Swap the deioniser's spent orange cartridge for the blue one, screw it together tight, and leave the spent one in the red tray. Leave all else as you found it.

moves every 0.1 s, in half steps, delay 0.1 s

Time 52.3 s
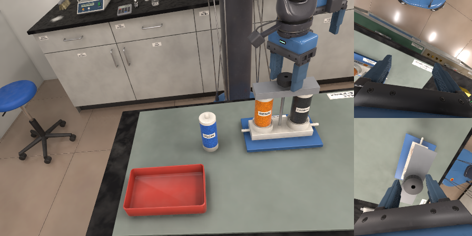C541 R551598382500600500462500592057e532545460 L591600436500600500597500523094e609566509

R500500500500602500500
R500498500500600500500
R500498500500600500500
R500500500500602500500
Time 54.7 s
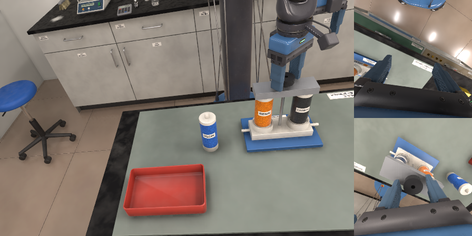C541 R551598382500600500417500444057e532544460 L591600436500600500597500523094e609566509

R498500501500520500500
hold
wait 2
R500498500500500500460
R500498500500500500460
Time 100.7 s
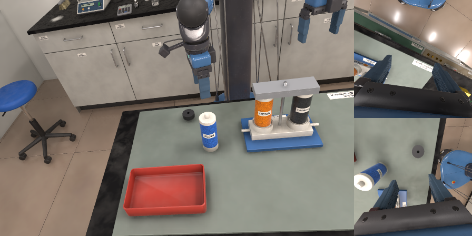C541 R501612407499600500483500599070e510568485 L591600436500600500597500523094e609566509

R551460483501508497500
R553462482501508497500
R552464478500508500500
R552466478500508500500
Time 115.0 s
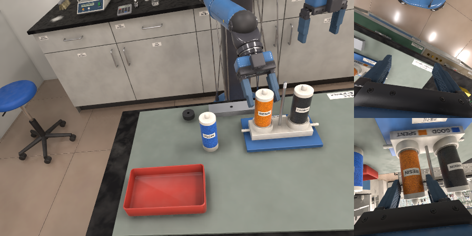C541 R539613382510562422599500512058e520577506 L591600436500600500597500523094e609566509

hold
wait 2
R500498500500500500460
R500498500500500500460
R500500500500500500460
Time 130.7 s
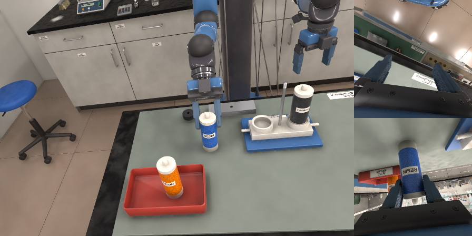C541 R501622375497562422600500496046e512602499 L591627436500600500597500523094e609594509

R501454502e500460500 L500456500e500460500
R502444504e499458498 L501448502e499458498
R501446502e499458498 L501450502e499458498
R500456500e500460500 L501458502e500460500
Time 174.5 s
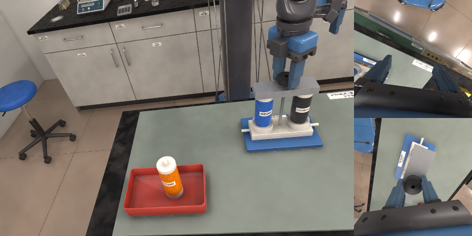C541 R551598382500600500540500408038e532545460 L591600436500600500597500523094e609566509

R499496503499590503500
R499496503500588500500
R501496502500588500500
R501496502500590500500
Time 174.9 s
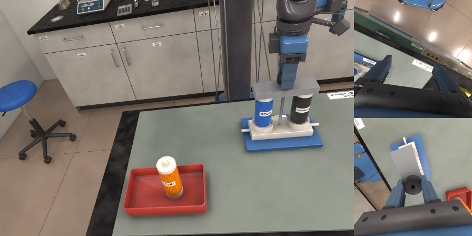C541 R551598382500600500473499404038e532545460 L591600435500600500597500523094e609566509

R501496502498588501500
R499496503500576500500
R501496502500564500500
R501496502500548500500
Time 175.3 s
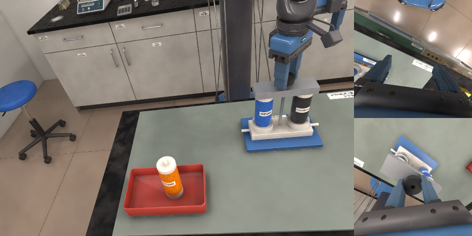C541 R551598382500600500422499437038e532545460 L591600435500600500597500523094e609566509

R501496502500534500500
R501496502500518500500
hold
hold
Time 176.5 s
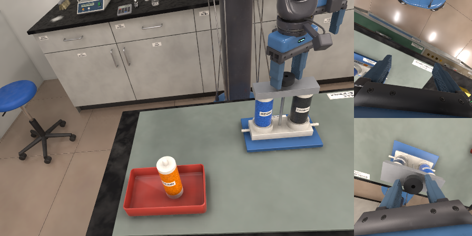C541 R551597382499600500411499455057e533544460 L591600436500600500597500523094e609566509

hold
hold
hold
hold
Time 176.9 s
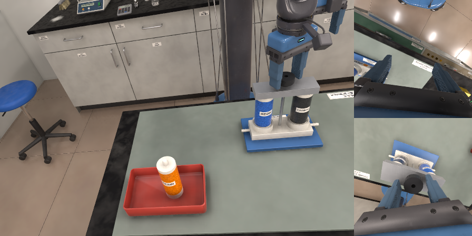C541 R551597383499600500411499455057e533545460 L591600436500600500597500523094e609566509

R500498500500486500500
R500498500500468500500
R500500500500452500500
R501500502500438500500
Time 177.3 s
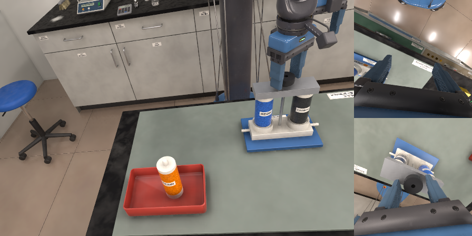C541 R551597383499600500419499441057e533544460 L591600436500600500597500523094e609566509

R501500502500420500500
R500500500500404500500
R500498500501400502500
R498498501501400502500
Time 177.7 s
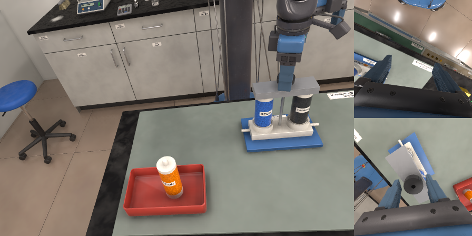C541 R551597382499600500471499404057e533545460 L591600436500600500597500523094e609566509

R501498502500398500500
R500500500500398500500
R500500500500398500500
R500500500502398499500
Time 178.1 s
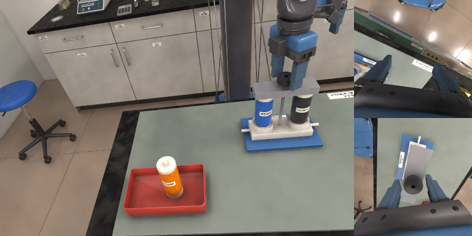C541 R551597382499600499547499412057e533545460 L591600436500600500597500523094e609566509

R499498503503400501500
R500498500501400502500
R500500500500398500500
R500500500500398500500
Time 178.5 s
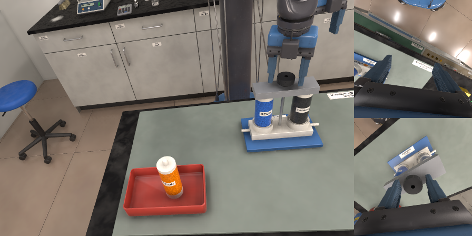C541 R551597382499600500595501470057e533545460 L591600436500600500597500523094e609566509

R501498502500400500500
R501498502500400500500
R500500500501398502500
R500500500501398502500
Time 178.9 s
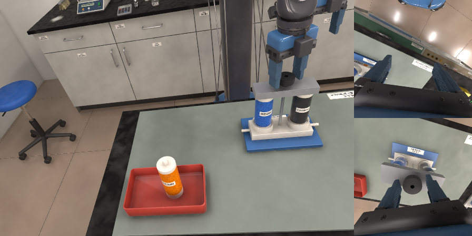C541 R551597382500600499589500545057e533545461 L591600436500600500597500523094e609566509

R500498500502398499500
R498498501502398499500
R498500501500400500500
R500500500500400500500
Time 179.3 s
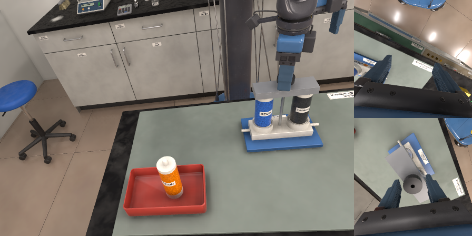C541 R551597382500600500531500595057e532545460 L591600436500600500597500523094e609566509

R500498500501400502500
R500498500500400500500
R501500502500398500500
R501500502500398500500
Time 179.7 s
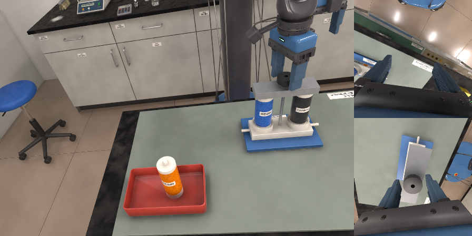C541 R551597383500600500456500590057e533544460 L591600436500600500597500523094e609566509

R501498502500400500500
R500498500500402500500
R500500500500412500500
R500500500500428500500
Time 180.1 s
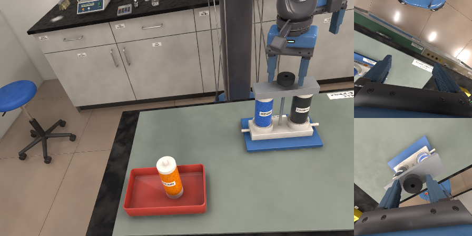C541 R551597383499600500406499535057e533545460 L591600436500600500597500523094e609566509

R500500500500446500500
R500500500500462500500
R501498502500480500500
hold
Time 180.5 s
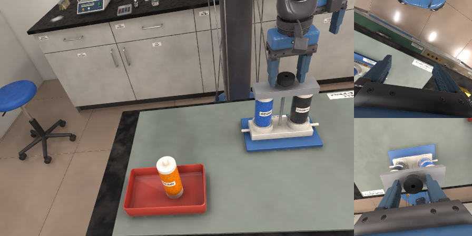C541 R551597383499600500400499498057e533545460 L591600436500600500597500523094e609566509

R500500500
hold
hold
hold
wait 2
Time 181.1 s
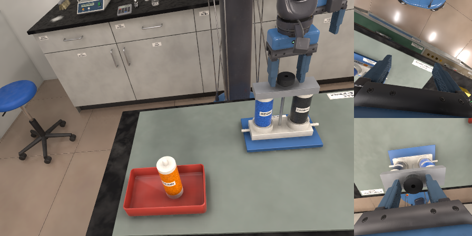C541 R551597383499600500400499497057e533545460 L591600436500600500597500523094e609566509

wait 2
R500500500500500500460
R500500500500500500460
R500500500500500500460
R498498501500500500460
R501498502500500500490
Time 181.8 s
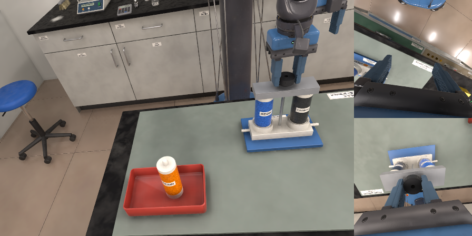C541 R551598383499600500400499497039e533545460 L591600436500600500597500523094e609566509

R501498502500500500490
R501498502500500500490
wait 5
R500500500500512500500
R500502500500528500500
R500502500500544500500
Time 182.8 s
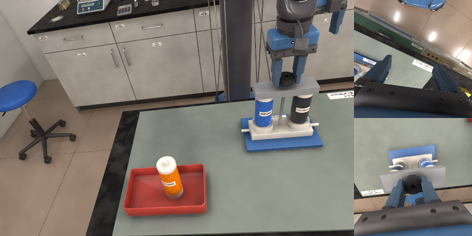C541 R551598383499600500400499501038e533544460 L591600436500600500597500523094e609566509

R500502500500556500500
R500502500500570500500
R501502502500582500500
R501502502498588501500
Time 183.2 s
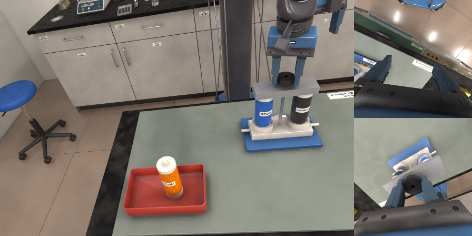C541 R551598383499600500409499542038e533544460 L591600436500600500597500523094e609566509

R500502500498590501500
R500502500500590500500
R500500500500590500500
R500500500498590501500
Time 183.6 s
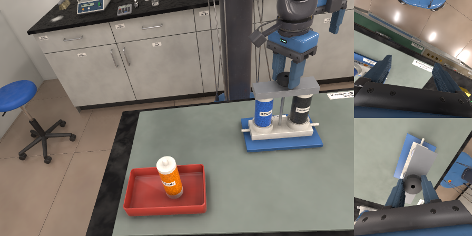C541 R551598382499600500456499590038e533544460 L591600436500600500597500523094e609566509

R500500500498588501500
R500500500498590501500
R500500500497590499500
R500500500497590499500
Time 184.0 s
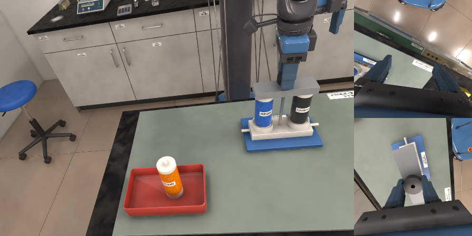C541 R551598382499600501524500597038e533544460 L591600436500600500597500523094e609566509

R500500500498588501500
R500500500498588501500
R500500500498590501500
R500500500498590501500
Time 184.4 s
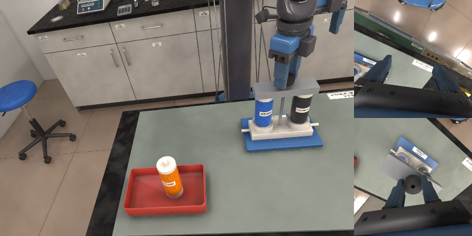C541 R551598382500600501580500561038e533544460 L591600436500600500597500523094e609566509

R500500500498590501500
R500500500498590501500
R500500500498588501500
R500500500498588501500
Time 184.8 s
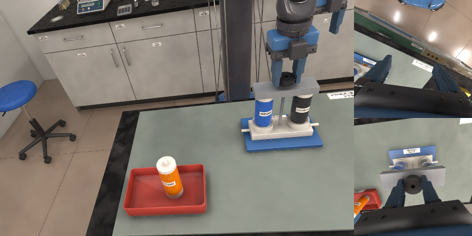C541 R551598382500600501600500496038e532544460 L591600436500600500597500523094e609566509

R500500500499590503500
R500500500499590503500
R501500502499590503500
R501500502499590503500
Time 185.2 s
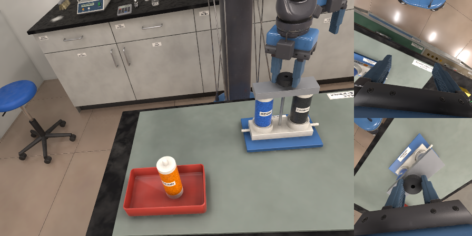C541 R551598382500600500575500434038e532544460 L591600436500600500597500523094e609566509

R501500502500588500500
R501500502500588500500
R501500502500590500500
R501500502500590500500
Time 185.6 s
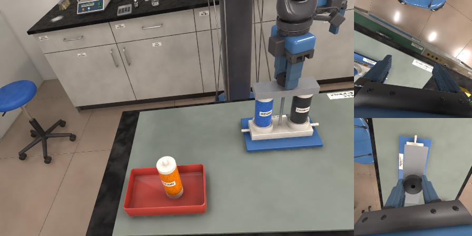C541 R551598382500600499516500401038e533545460 L591600436500600500597500523094e609566509

R501498502500590500500
R501498502500588500500
R501500502498586501500
R501500502498576501500
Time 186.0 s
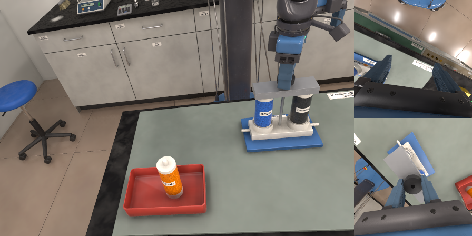C541 R551598382499600500449500414038e533544460 L591600436500600500597500523094e609566509

R501500502498564501500
R501498502498548501500
R501498502498534501500
R501498502498518501500
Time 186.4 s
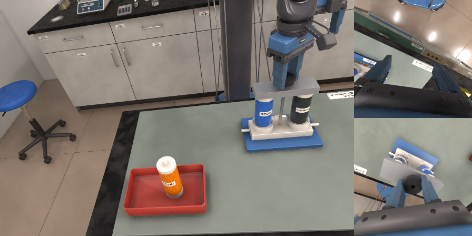C541 R551598382499600500415499448038e533544460 L591600436500600500597500523094e609566509

hold
hold
R501498502498500501518
hold
hold
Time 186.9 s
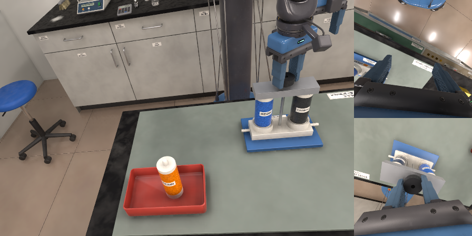C541 R551598382499600500410500455038e533544460 L591600436500600500597500523094e609566509

hold
hold
hold
hold
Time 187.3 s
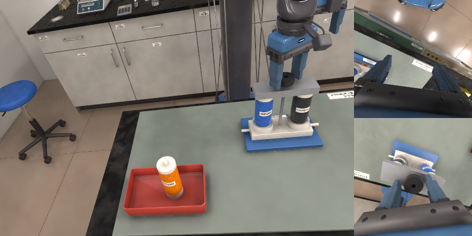C541 R551598383499600500411499455056e533545460 L591600436500600500597500523094e609566509

hold
hold
R498500501500484500500
R498502501500468500500
R500500500500452500500
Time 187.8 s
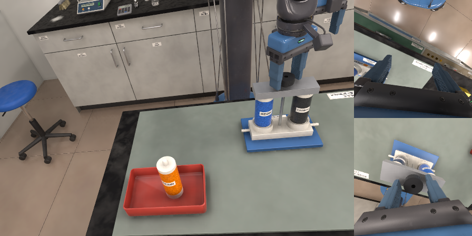C541 R551598383499600499413499451056e533545460 L591600436500600500597500523094e609566509

R500500500500438500500
R500500500500420500500
R500500500503406501500
R500498500501400502500
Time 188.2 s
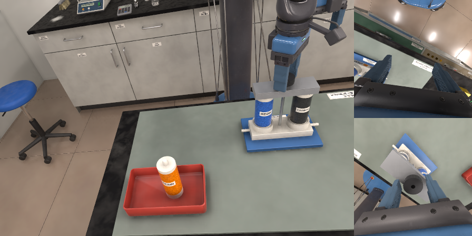C541 R551598383499600499445499416056e532545460 L591600436500600500597500523094e609566509

R500498500500398500500
R501500502502398499500
R500498500502400499500
R500498500500400500500
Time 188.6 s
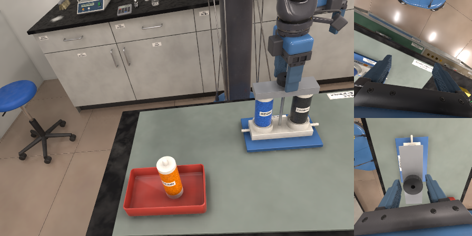C541 R551598382499600499520500402056e533545460 L591600436500600500597500523094e609566509

R501500502500398500500
R501500502501398502500
R500498500501398502500
R500498500500400500500
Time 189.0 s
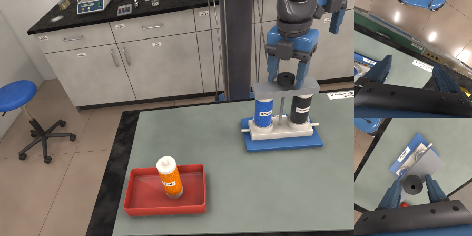C541 R551598382499600499583500444056e533545460 L591600436500600500597500523094e609566509

R498500501502400499500
R498500501502398499500
R500498500500398500500
R501500502500398500500
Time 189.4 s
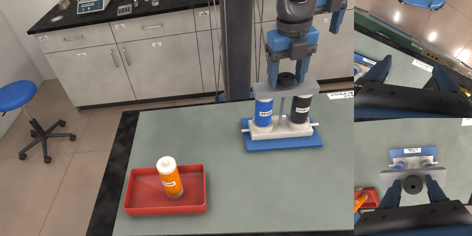C541 R551598382500600500598500518056e532544460 L591600436500600500597500523094e609566509

R501500502501400502500
R500500500501400502500
R500498500500400500500
R500498500500398500500
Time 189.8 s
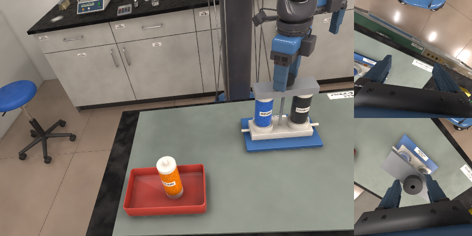C541 R551598382499600500557500582056e533544460 L591600436500600500597500523094e609566509

R501500502500398500500
R501500502500398500500
R498500501501400502500
R500498500501400502500
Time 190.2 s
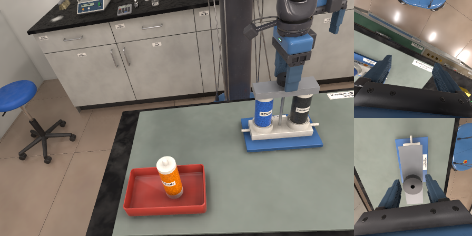C541 R551598383500600500483500598056e533545460 L591600436500600500597500523094e609566509

R500498500500398500500
R500500500500398500500
R500500500500402500500
R500498500500414500500
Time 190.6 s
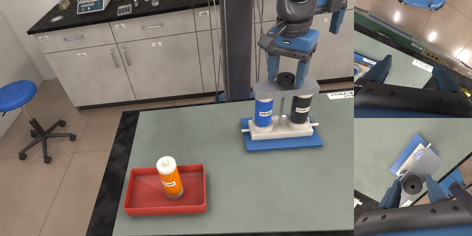C541 R551598383499600500419499558056e533545460 L591600436500600500597500523094e609566509

R500498500500428500500
R501500502501446502500
R501500502500462500500
R500498500500480500500
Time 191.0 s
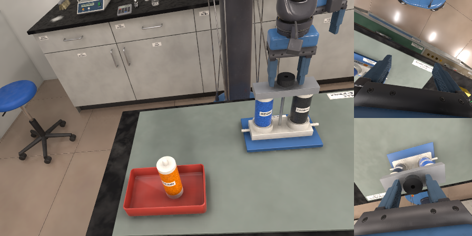C541 R551598383499600499400499506056e533545460 L591600436500600500597500523094e609566509

hold
hold
hold
R498500501500500500460
R498500501500500500460
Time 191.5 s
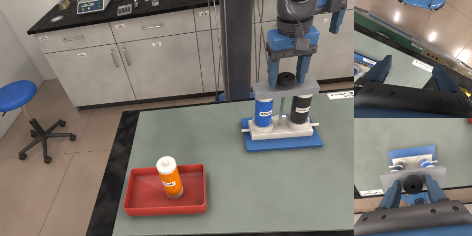C541 R551598383499600499400499497056e533545460 L591600436500600500597500523094e609566509

R501500502500500500460
hold
R500498500500500500460
R500498500500500500490
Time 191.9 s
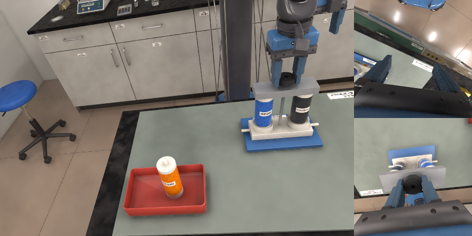C541 R551598383499600499400499497039e533545460 L591600436500600500597500523094e609566509

R500498500500500500490
R500498500500500500490
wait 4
R500500500500514500500
R500500500500528500500
R500500500500542500500
R500500500500556500500
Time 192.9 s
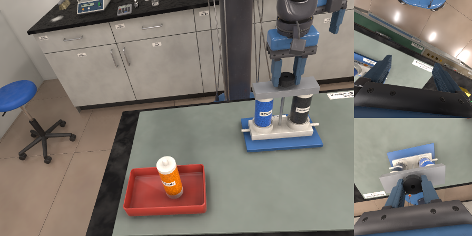C541 R551598383499600500400499508039e533545460 L591600436500600500597500523094e609566509

R500500500500572500500
R500500500499584498500
R500500500499588498500
R500500500497588499500
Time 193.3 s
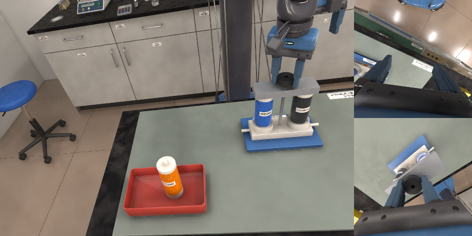C541 R551598383499600500418499557039e533544460 L591600436500600500597500523094e609566509

R500500500497588499500
R500500500497590499500
R498500501497590499500
R498500501497590499500
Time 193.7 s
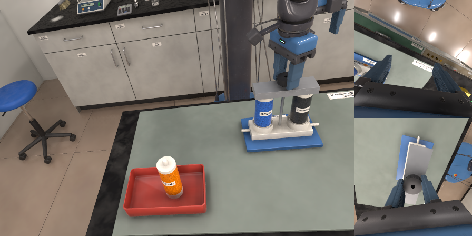C541 R551598383499600501472499596039e533544460 L591600436500600500597500523094e609566509

R498500501497590499500
R498500501498588501500
R498500501498588501500
R498500501498590501500
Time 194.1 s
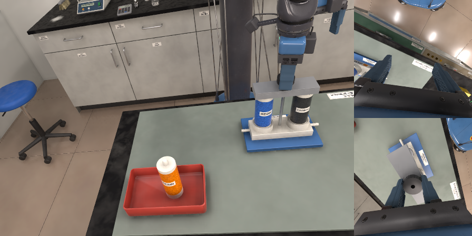C541 R551598382500600501539499592039e533544460 L591600436500600500597500523094e609566509

R498500501498590501500
R498500501496590502500
R498500501496590502500
R498500501498590501500
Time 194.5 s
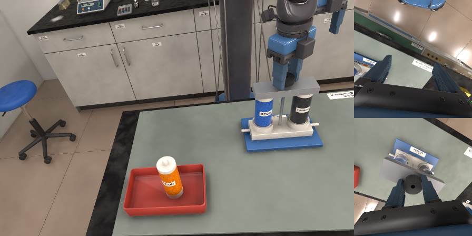C541 R551598382500600501589500546039e532544460 L591600436500600500597500523094e609566509

R499500503499588503500
R499500503499588503500
R499500503499590503500
R499500503499590503500
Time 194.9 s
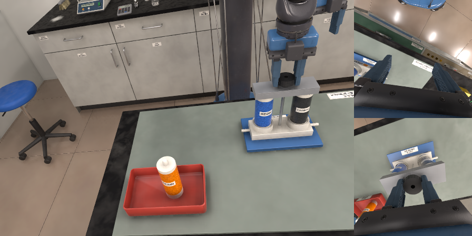C541 R551598382500600500598500479039e532545460 L591600436500600500597500523094e609566509

R499500503499590503500
R499500503500588500500
R499500503500588500500
R501500502500590500500
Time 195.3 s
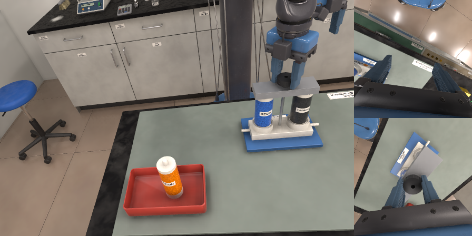C541 R551598382500600499562500422039e532545460 L591600436500600500597500523094e609566509

R501500502500590500500
R501500502500588500500
R501500502500588500500
R501500502498590501500
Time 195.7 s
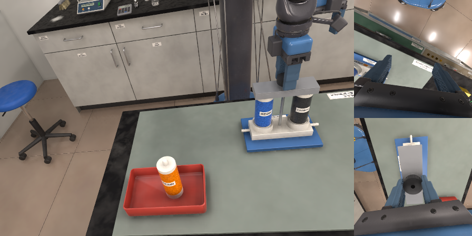C541 R551598382500600500499500400039e532545460 L591600436500600500597500523094e609566509

R500500500498590501500
R500500500498586501500
R500500500498576501500
R500498500498564501500
